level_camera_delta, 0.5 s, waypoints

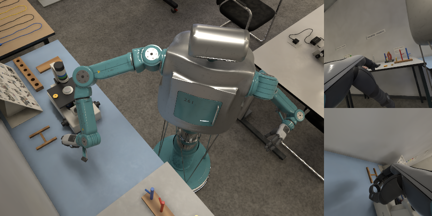R -380 1327 623, -13 97 21, -95 -18 25, 26, tips 14 25 125, 21 65 126, 4 67 125. L 626 1321 663, -68 67 -28, 22 55 80, 96, tips 15 12 123, 21 -106 124, 4 -106 125. Base. Camera 1471, 5 84 54, 100 -6 0

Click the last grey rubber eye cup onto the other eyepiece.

R525417579528472511486t502523494i499485495m500494498 L500500500501500499500 B499499500
